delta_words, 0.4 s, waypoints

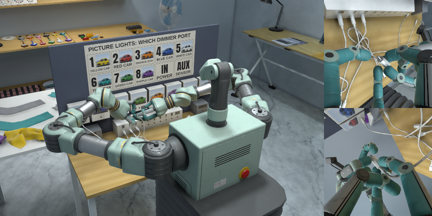R -117 748 1332, -93 33 -19, 34 52 -79, 20, tips 0 28 103, 9 4 148, -15 5 149. L -141 758 1334, 43 71 56, 43 -70 56, 28, tips 0 22 132, 19 -11 133, -19 -11 132. Base. Camera 924, 0 47 88, 100 0 0

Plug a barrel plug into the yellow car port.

R right 0 close 15t500500499i489498495m509499497 L left 27 up 14 away 2 open 1t500500500i501500500m500500500 B500500500
